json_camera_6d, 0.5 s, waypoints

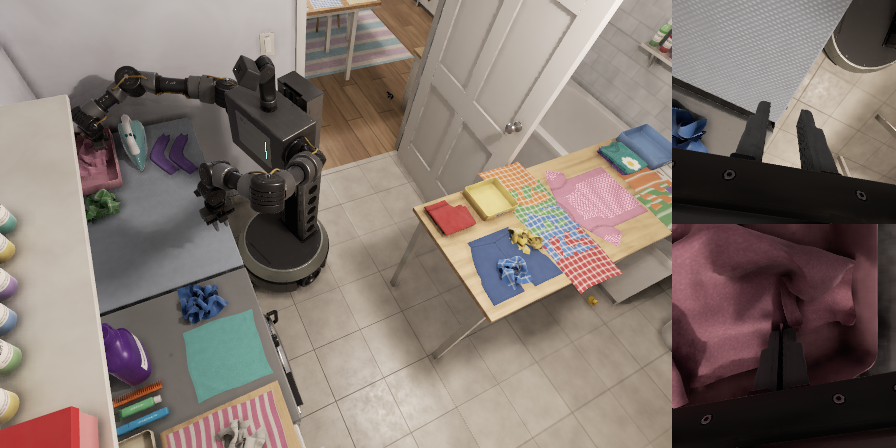R -1102 -368 1786, -36 17 92, -34 -94 4, 2. L -435 5 1443, -10 56 82, 76 -49 42, 28. Base. Camera 2238, 9 -56 -83
{"right": {"position": [-1.102, -0.368, 1.786], "rotation": [-0.872, 0.294, -0.392, -0.337, -0.940, 0.045], "gripper": 0.002}, "left": {"position": [-0.435, 0.005, 1.443], "rotation": [-0.642, -0.667, 0.379, 0.761, -0.492, 0.423], "gripper": 0.028}, "base": [0.000, 0.000, 0.000]}

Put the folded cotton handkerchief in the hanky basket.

{"right": {"position": [-1.104, -0.373, 1.788], "rotation": [-0.871, 0.294, -0.393, -0.337, -0.940, 0.045], "gripper": 0.000}, "left": {"position": [-0.435, 0.005, 1.443], "rotation": [-0.642, -0.667, 0.379, 0.761, -0.492, 0.423], "gripper": 0.028}, "base": [0.000, 0.000, 0.000]}
